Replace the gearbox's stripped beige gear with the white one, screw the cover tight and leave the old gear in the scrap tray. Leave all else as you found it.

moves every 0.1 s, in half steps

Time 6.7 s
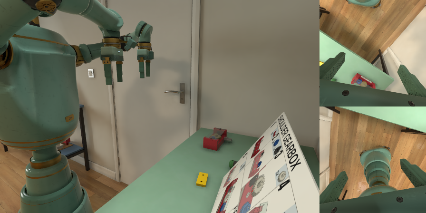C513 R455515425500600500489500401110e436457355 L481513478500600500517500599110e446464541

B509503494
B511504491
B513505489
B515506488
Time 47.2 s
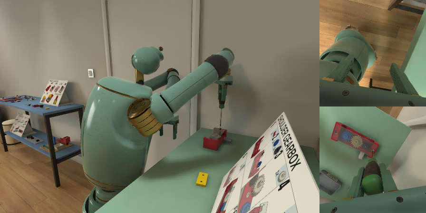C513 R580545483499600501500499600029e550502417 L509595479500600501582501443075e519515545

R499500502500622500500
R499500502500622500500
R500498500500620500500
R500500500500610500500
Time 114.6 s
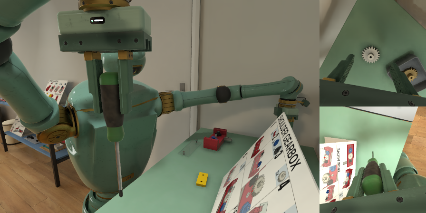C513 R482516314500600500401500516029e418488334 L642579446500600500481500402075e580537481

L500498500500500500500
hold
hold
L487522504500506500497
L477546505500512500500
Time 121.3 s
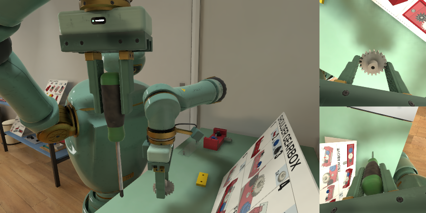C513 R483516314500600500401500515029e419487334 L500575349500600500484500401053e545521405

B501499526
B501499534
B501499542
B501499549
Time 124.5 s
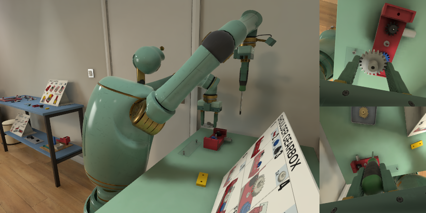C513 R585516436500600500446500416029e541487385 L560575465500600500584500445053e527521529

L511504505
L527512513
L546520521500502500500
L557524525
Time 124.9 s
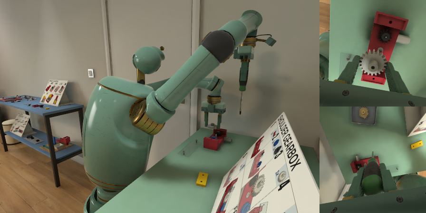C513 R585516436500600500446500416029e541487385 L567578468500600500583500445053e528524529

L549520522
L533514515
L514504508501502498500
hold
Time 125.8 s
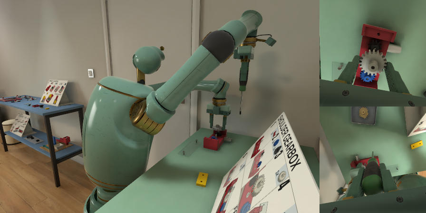C513 R585516436500600500446500416029e541487385 L573581470500600500583500444053e529529528

L488516482
L488522482
L492524488
L495522496
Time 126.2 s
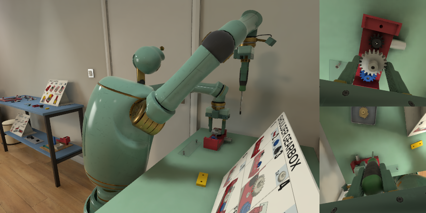C513 R585516436500600500446500416029e541487385 L572586467500600500583500444053e530531526

L498520499
L498522499
L498530499
L498536499
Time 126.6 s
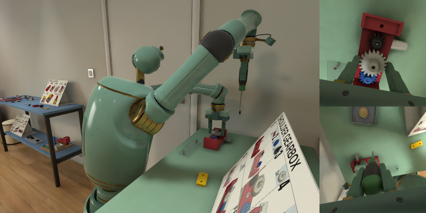C513 R585516436500600500446500416029e541487385 L571588467500600500583500444053e530533526

L501528503
L501508503
hold
hold
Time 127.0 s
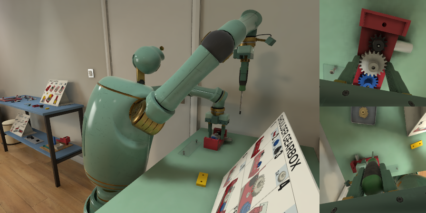C513 R585516435500600500446500416029e541487385 L571592467500600500583500444053e530535527

hold
hold
L501506503
L501508503
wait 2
L501502503
L501500503
L501498503
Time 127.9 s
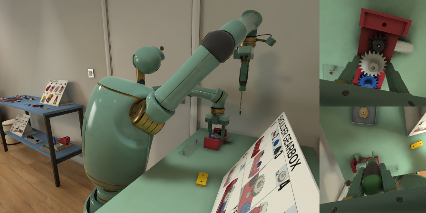C513 R585516436500600500446500416029e541487385 L571592467500600500583500444053e530535527

L501498503500500500517
hold
hold
hold
L498496499
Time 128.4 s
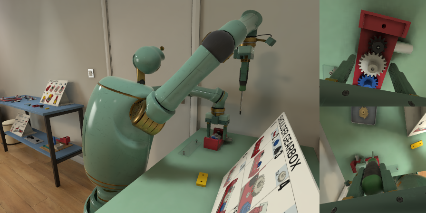C513 R585516436500600500446500416029e541487385 L572592467500600500583500444070e530535527

L498480499
L498460499500500500505
L492438499
L479430494
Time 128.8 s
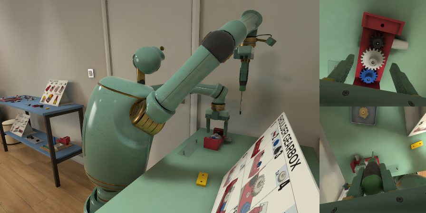C513 R585516436500600500446500416029e541487385 L571585467500600500583500444075e530530527

L452452480
L424484469
L407504462
L401508462
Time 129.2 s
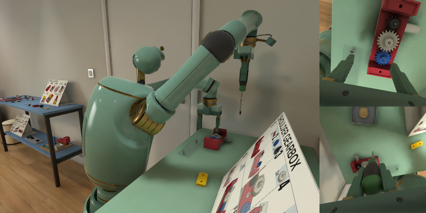C513 R585516436500600500446500416029e541487385 L557579462501600500583500444075e528524528

L403508463499498502500
L409508463497498501500
L430508471
L454506481
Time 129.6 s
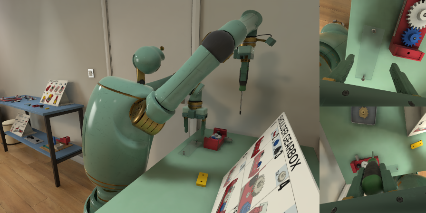C513 R585516436500600500446500416029e541487385 L539581455501600499583499445075e527520526

L476502490
L491500496
hold
hold
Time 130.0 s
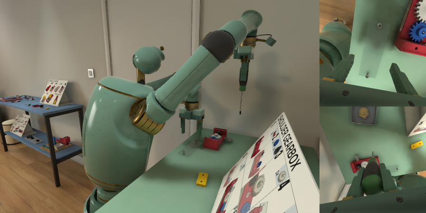C513 R585516436500600500446500416029e541487385 L536582453500600499583499445075e527520525

L493512491
L486528481
L478548469
L474560463502498501500
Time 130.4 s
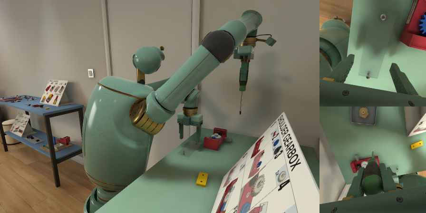C513 R585516436500600500446500416029e541487385 L533589449500600500583500445075e528523522

L481558473
L491546485
L497532497
L498522499
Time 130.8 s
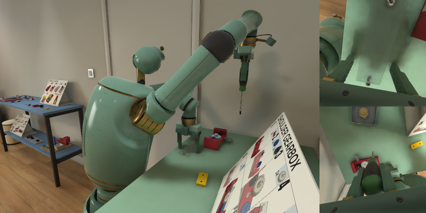C513 R585516436500600500446500416029e541487385 L531598446500600500584500445075e530529517

hold
hold
hold
L500500500500502500460
L500500500500500500460
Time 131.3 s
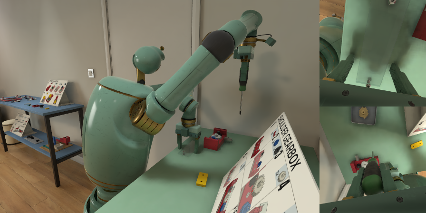C513 R585516436500600500446500416029e541487385 L531599446500600500584500445073e530530517

L498500499500500500460
L497500501500500500490
L497500501500500500490
L498500499500500500490
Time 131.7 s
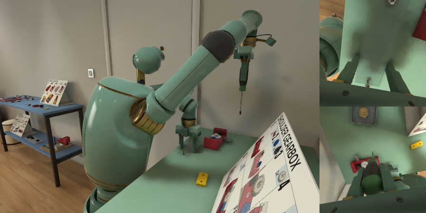C513 R585516436500600500446500416029e541487385 L531599446500600500584500445055e530530517

hold
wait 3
L500488500
L500470500
L500434500
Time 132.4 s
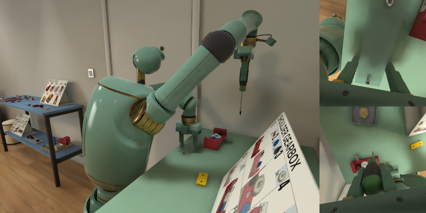C513 R585516436500600500446500416029e541487385 L531595446500600500584500445055e530528517

L501406503
L520408510
L544432518
L578468532
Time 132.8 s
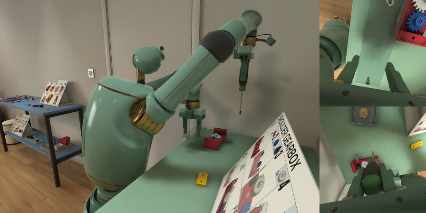C513 R585516436500600500446500416029e541487385 L538578449500600500583500445055e527518520

L602498541
L612512548
L609514546
L586512537
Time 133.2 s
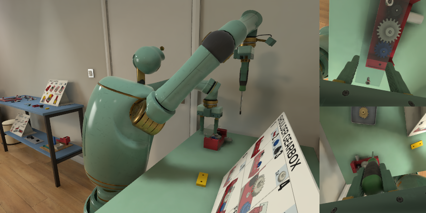C513 R585516436500600500446500416029e541487385 L560580458499600500584501445055e529525523

L560508527
L532504513
L509500504
hold
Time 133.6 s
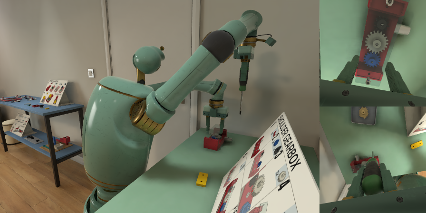C513 R585516436500600500446500416029e541487385 L566581460500600500584500445055e529527523

hold
L498504499
L501510498
L501514498
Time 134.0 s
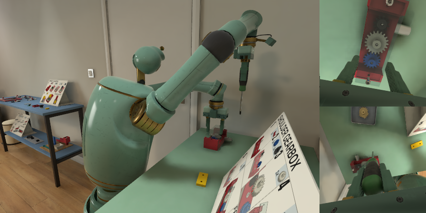C513 R585516436500600500446500416029e541487385 L567583460500600500584500445055e530528523

L498514499
L498512499
L498508499
hold
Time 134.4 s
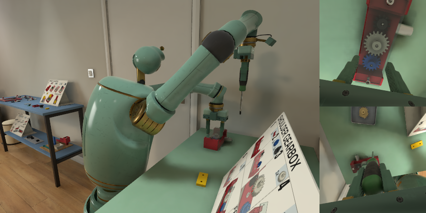C513 R585516436500600500446500416029e541487385 L567585460500600500584500445055e530530523

hold
L499498502
hold
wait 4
L497498501
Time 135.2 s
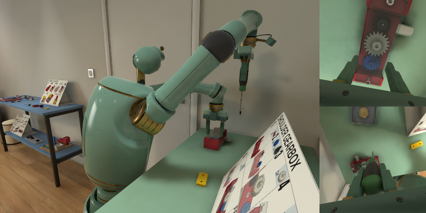C513 R585516436500600500446500416029e541487385 L567585460500600500584500445055e530530523

hold
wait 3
L501500498
L501504498
L498506499
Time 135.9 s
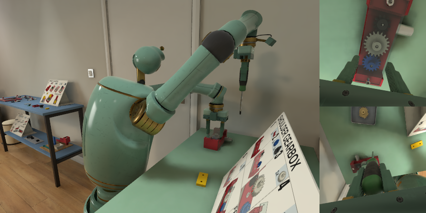C513 R585516436500600500446500416029e541487385 L567586460500600500584500445055e530530523

L498506499500502500500
L498506499
L498506499
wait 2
L498502499
L496500498
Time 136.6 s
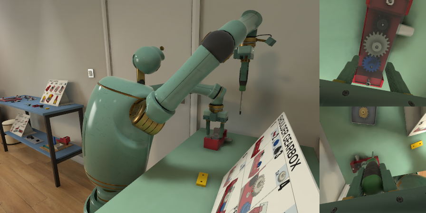C513 R585516436500600500446500416029e541487385 L567586460500600501583500445055e530531522

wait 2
L498500499
L498502499
L498504499
hold
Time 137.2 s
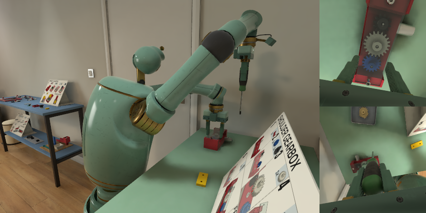C513 R585516436500600500446500416029e541487385 L567587460500600499583500445055e530531523

L498504499
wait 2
L498502499
L498498499
hold
L498498499501500498520
hold
L498498499500500500500
